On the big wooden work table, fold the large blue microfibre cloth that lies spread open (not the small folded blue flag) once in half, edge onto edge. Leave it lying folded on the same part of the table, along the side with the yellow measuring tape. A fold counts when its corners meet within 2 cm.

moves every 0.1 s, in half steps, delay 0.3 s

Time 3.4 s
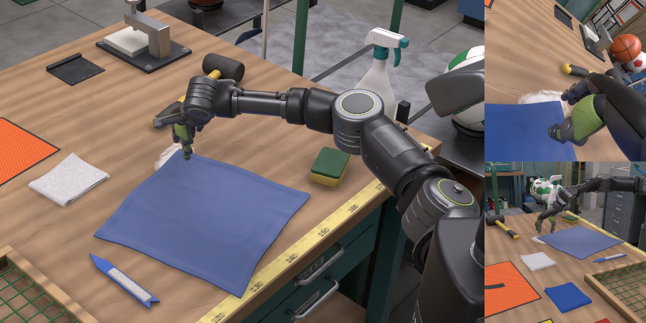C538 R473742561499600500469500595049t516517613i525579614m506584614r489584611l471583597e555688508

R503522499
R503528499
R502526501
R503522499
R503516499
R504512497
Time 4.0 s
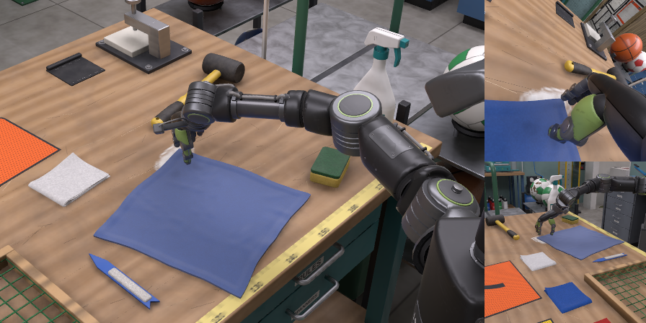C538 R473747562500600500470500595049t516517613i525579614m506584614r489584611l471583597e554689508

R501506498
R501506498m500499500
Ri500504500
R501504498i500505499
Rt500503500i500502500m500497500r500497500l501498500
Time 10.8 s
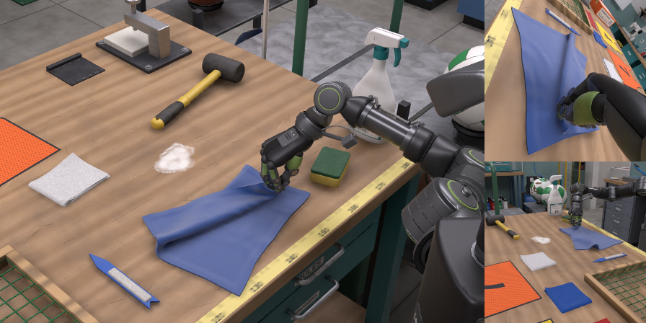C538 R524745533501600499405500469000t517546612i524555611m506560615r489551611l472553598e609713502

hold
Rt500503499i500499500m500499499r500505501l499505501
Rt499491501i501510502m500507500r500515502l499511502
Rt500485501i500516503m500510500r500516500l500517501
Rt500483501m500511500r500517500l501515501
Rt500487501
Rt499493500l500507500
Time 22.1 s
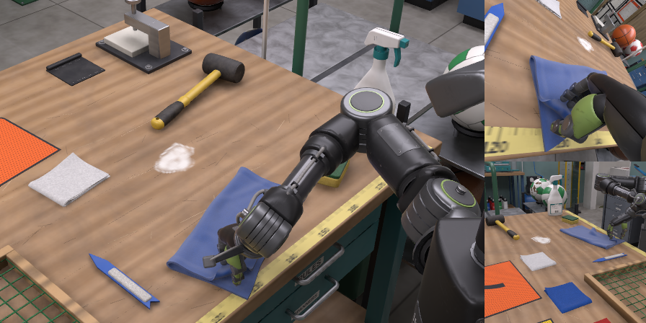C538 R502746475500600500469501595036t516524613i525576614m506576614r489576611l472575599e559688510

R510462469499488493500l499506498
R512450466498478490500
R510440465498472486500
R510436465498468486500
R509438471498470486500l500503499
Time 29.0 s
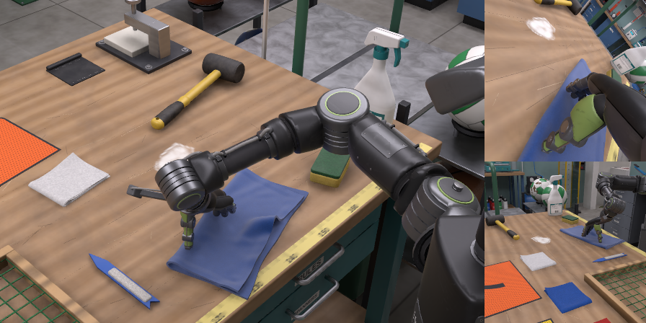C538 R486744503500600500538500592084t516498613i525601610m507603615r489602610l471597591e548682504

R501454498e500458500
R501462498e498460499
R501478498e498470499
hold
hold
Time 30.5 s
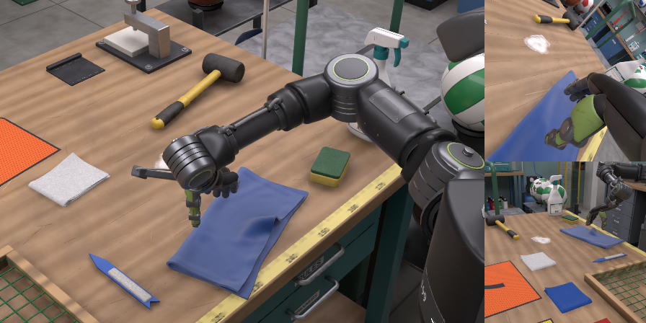C538 R489730497500600502524498597066t516509613i525592612m506591614r489590611l472590595e551669506

R527512451506462501500t500502500m500497500r500497500
R528516454506462501500t500502500m500499500l500498501
R526518455506462501500i500506500
R527522457504462500500t501508499i500503500m500497500
R525524456506460501500t500502500i500501500m500499500
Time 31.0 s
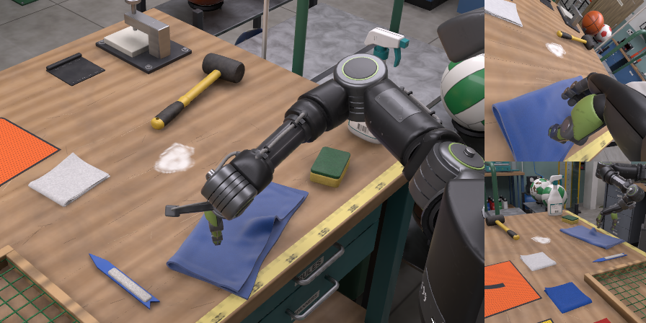C538 R495733486497600508491492599047t516517613i525581613m506581614r489581611l472582597e555670508

R526526459506462501500i500499500m500501500
R522530462506462501500i500498500m500501500
R519530469504466500500
R515530476504470500500i500500501
R510524483503478499500
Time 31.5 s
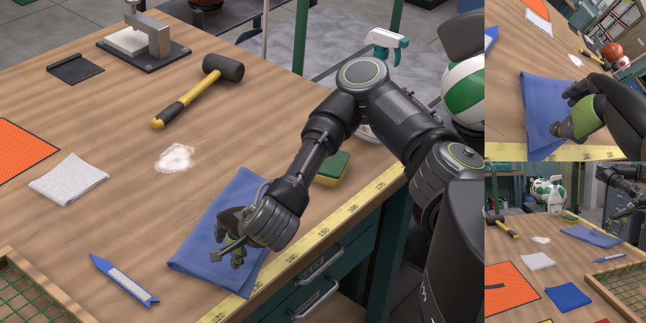C538 R501739476493599512459487590045t516521613i525583613m506580614r489581611l472582598e557673509

R505518489502484501500i500499500
R503510495t500501500i500499500
Rt500499500i500498500
R501498498500500500500
Rt500499500
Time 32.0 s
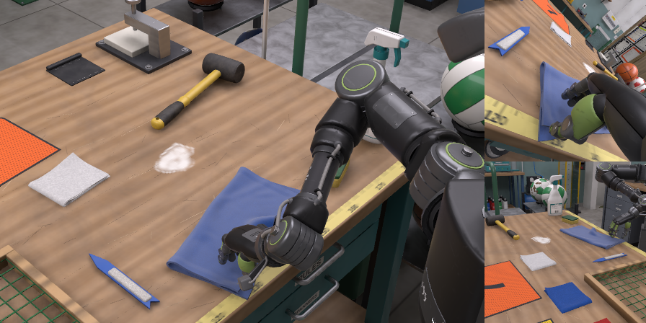C538 R504745472491599513443484581043t516521613i525580614m506580614r489581611l472582598e558674509

hold
R499502497
R499506497
R501508498
R500508500
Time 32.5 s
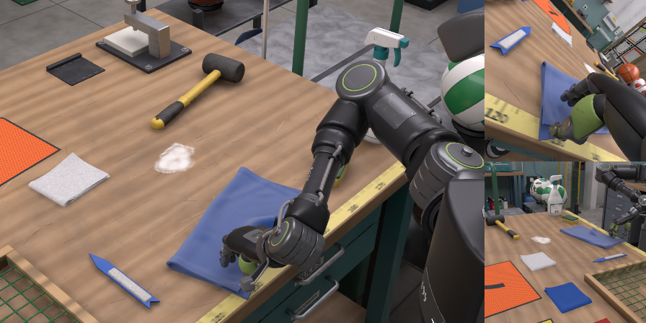C538 R504745472491599513443485581043t516520613i525577614m506580614r489581611l472582598e557674509

hold
R501504498
hold
R501504498
hold
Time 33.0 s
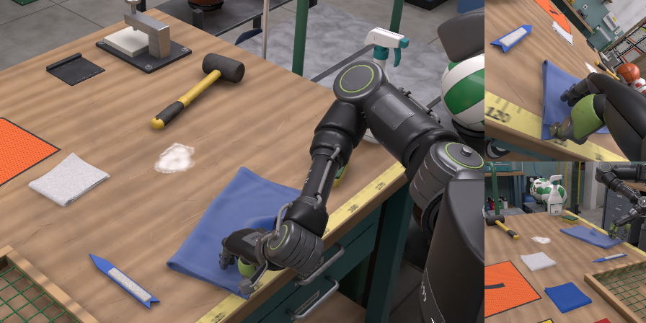C538 R503747473491599513443485581043t516520613i525577614m506580614r489581611l472582598e557674509

R501502498
R501502498
hold
R501498498
hold
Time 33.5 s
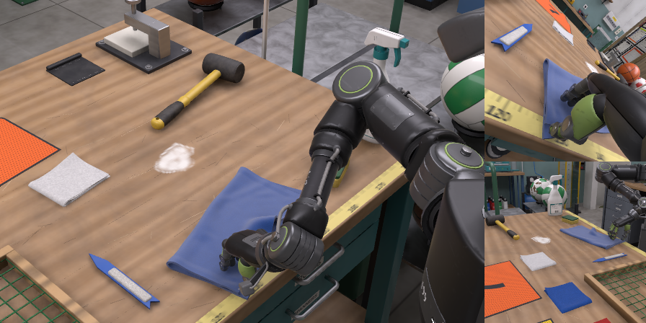C538 R503748473491599513443485581043t516520613i525577614m506580614r489581611l472582598e556674509

hold
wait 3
R500500500495500496500
R500500500489500490500
R500500500490500493500
R498500499494500495500i500499500r500498500l501498500
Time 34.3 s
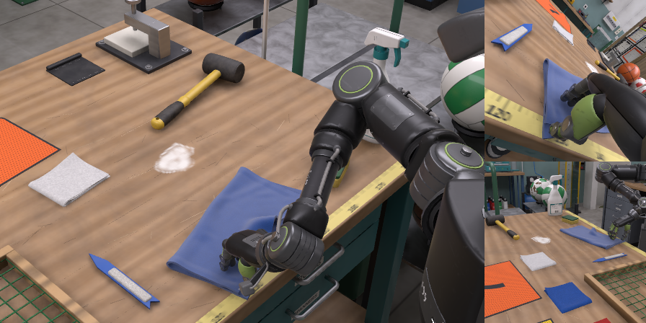C538 R504748473493599510443487581042t516520613i525577614m506580614r489581611l472582598e557674509

Rt500501500i500501500m500499500
R497498501t500503500i501500500m500497500r500497500
Rt500504500i500498500m500499500r500493500l500495501
R499498502501500503500t501508499i500495500m500498500r500493500l500494502
R497500501t501512498i499493500m500497500r500493500l500493501
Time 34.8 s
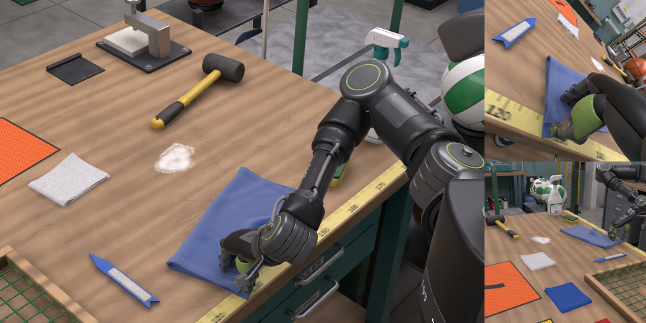C538 R503748473497600506442493581041t516521613i525576614m506579614r489579611l472580598e560675510

R497500501502500501500t501511497i500493499l500495501
R497500501t500509498m500496500r500497500l500496500
R499498502502500501500i500496500m500497500r500497500l500498500
R499498502
R499498502502500501500t500502500i500498500m500498500r500498500l500499500
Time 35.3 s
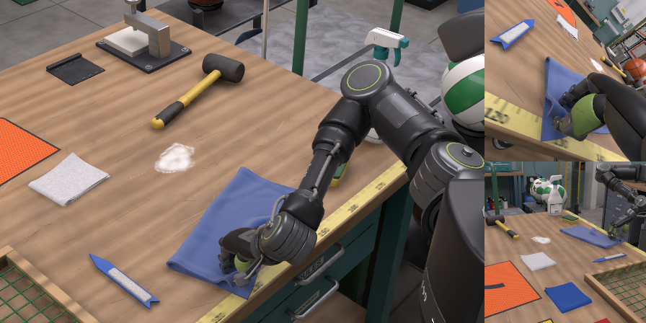C538 R503748474496600507442492581022t517533611i525567613m506575614r489571611l472571599e560675510

Rt500503500i500497500m500497500r500497500l500498500
Rt500501501r500497500l500497500
Rt500499501i500499500r500496500l500497500
Ri500499500m500498500r500496500l500496500
Rt500498501m500498500r500496500l500496500
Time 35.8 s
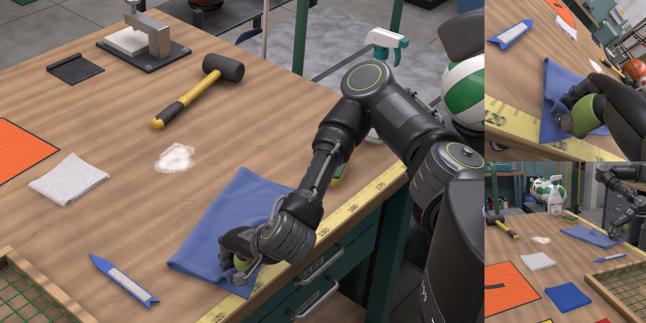C538 R502748474495600508443491581015t517537611i525564613m506571614r489567611l472568599e560675510

Rm500498500
Rt500504499i500497499m500497499
Rt501511497i500494499m500496499r500499500l500499500
R501496498t501511496m500496499r500499500
hold
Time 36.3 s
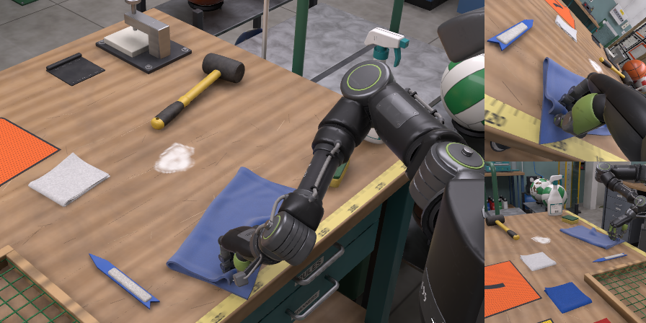C538 R502748474495600508443491581012t517536612i524562612m506568614r489562611l472563599e560675510

Rt501506498i499496499m500497500r500498500l500498500
hold
Rt501506498i499495499r500498500
Rt501507498i500494499m500498500r500498500l500498500
hold
Rm500498499r500498500
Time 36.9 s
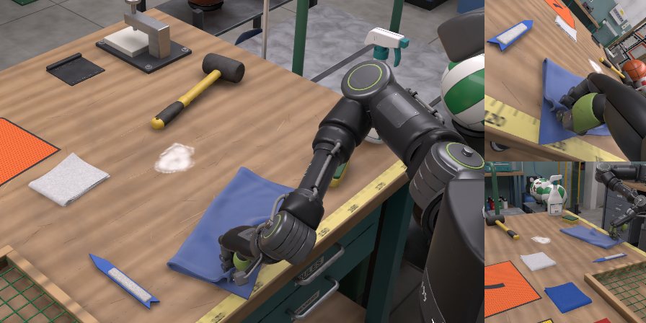C538 R502748474495600508443491581003t517543611i525561612m506564614r489559611l472561599e560675510

Rt501507498i499493498m500497499l500498500
R499496497498500499500
R501488498495500497500
R502480501491498496500
R505470503486498491500t501507497
R507464503485500489500
R510460502484500488500
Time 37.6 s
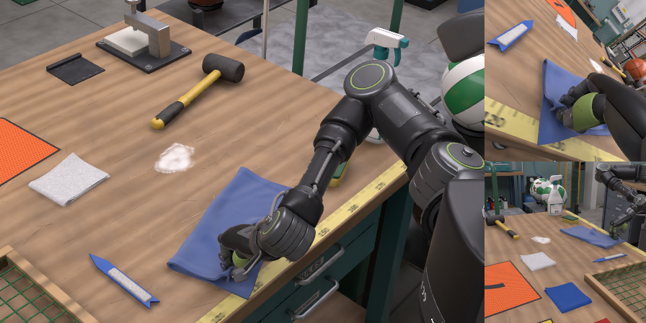C538 R502746474497600504442494581003t517543611i525561612m506563614r489558611l472559599e563675511

R513464501485500489500
R513476500488500492500
R512494497
R509514495502500501500
R508528493507500503500
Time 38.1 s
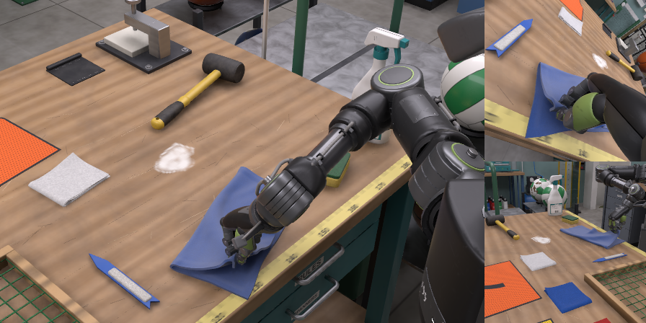C538 R505738475506599492442510581002t517543611i525561612m506563614r489558611l472559599e574678513

R505534494510500507500
R503534493512500508500
R503528495510500507500
R500520496508500506500
hold
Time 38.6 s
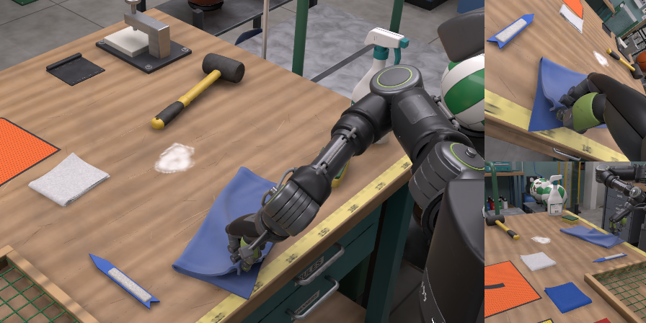C538 R507744474502600497442504581002t517543611i525561612m506563614r489557611l472559599e571677513

hold
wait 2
R502500496495500497500t501506498i499493498l500501500
R505500494490502493500t500501500i499497499m500499500r500503500l500504500
R505498494490502493500t499490502i500506501m500506501r500512501l500510500
R503498493492500494500i500505501m500503501r500505499l501506500
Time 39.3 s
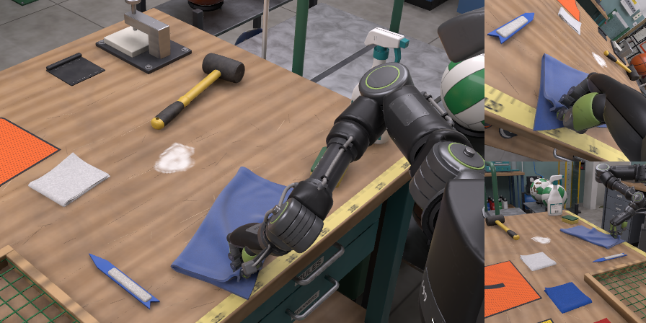C538 R507747474500600499442501581002t517543611i525561612m506563614r489557611l472559599e569677512

R503498493494500495500t499484502i500511501m500509500r500512500l500510500
R503498493495500496500t500494501i500504500m500502500r500503499l500506500
R503496495495500496500t500493501i500507501m500506500r500509500l500508500
R503494495495500496500t500500501i500502500m500501500r500502500l499506500
R501486498t500495500i500508501m500506500r500507500l499511499
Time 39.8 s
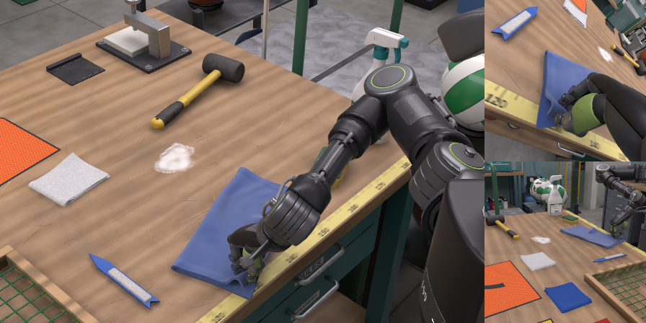C538 R508747473505600492443509582020t516532613i525568613m506569614r489567611l473564599e570677513

R497478505t500491500i500511500m500509500r500509500
R495468515l500507499
R497462525500498500500l500506499
R499464535499492502500l500506499
R501468545501484503500l499506499
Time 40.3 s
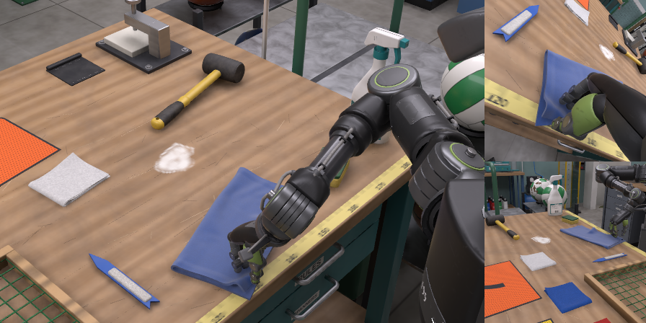C538 R508742474507599490443512581038t516523614i524575614m506578614r489578611l473574599e573678513

R505472551502474505500
R509478553501466507500
R510484553503462508500l500501500
R512488554503462508500
R514492555503460508500
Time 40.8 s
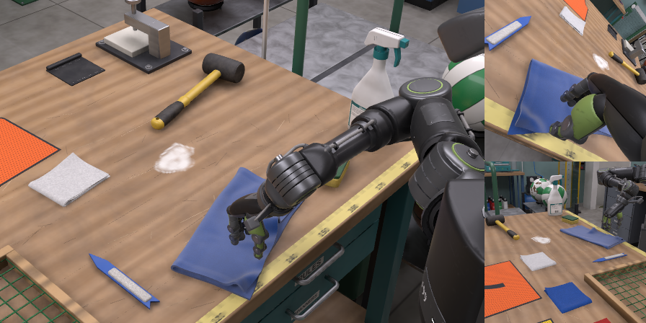C538 R509735485506599491430511570042t516520614i524576614m506580614r489580611l472580598e593686511

R516494556503460508500
R519496555503462508500
R519500555503462508500
R520502556503460508500
R521504554503460508500
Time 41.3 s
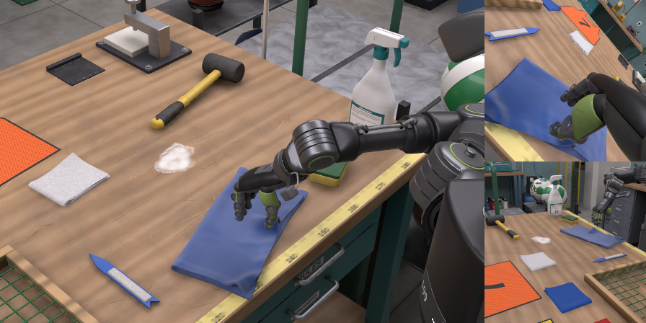C538 R512733498502600494411504546042t516520614i524577614m506580614r489580611l472581598e613690502

R521504554501462507500
R522506552501462507500
R524510553503460508500
R527512550503460508500
R526514548504462506500
